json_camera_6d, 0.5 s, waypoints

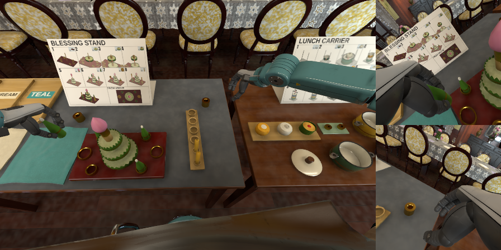R 185 -133 649, -31 55 78, -2 -82 57, 46, tips 15 17 124, 21 78 125, 4 77 125. L -417 16 502, 17 57 81, -3 82 -57, 21, tips 15 -29 124, 21 -64 125, 4 -65 126. Base. Head -8 55. Camera 610, 0 -57 -82
{"right": {"position": [0.185, -0.133, 0.649], "rotation": [-0.950, -0.162, -0.268, -0.021, -0.821, 0.570], "gripper": 0.046, "thumb": [0.015, 0.017, 0.124], "index": [0.021, 0.078, 0.125], "middle": [0.004, 0.077, 0.125]}, "left": {"position": [-0.417, 0.016, 0.502], "rotation": [0.985, -0.069, -0.157, -0.033, 0.821, -0.569], "gripper": 0.021, "thumb": [0.015, -0.029, 0.124], "index": [0.021, -0.064, 0.125], "middle": [0.004, -0.065, 0.126]}, "base": [0.000, 0.000, 0.000], "head": [-0.139, 0.961]}

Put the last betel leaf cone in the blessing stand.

{"right": {"position": [0.185, -0.133, 0.650], "rotation": [-0.950, -0.162, -0.266, -0.020, -0.821, 0.570], "gripper": 0.046, "thumb": [0.015, 0.016, 0.124], "index": [0.021, 0.078, 0.125], "middle": [0.004, 0.077, 0.125]}, "left": {"position": [-0.372, 0.108, 0.512], "rotation": [0.977, -0.205, -0.062, 0.135, 0.813, -0.567], "gripper": 0.005, "thumb": [0.015, -0.042, 0.121], "index": [0.020, -0.058, 0.123], "middle": [0.004, -0.059, 0.123]}, "base": [0.000, 0.000, 0.000], "head": [-0.138, 0.961]}
